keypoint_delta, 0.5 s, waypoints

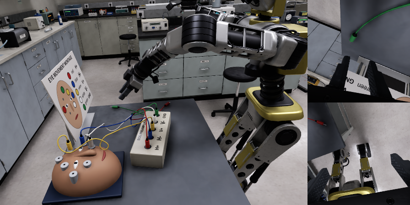R 147 210 1003, 0 100 0, 6 0 100, 110. L -155 397 822, -65 75 13, 6 21 -98, 32. Base. Camera 487, -2 48 88, 100 5 0

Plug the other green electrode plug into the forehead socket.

R500500500 L489535526490493505521516505 B500500500
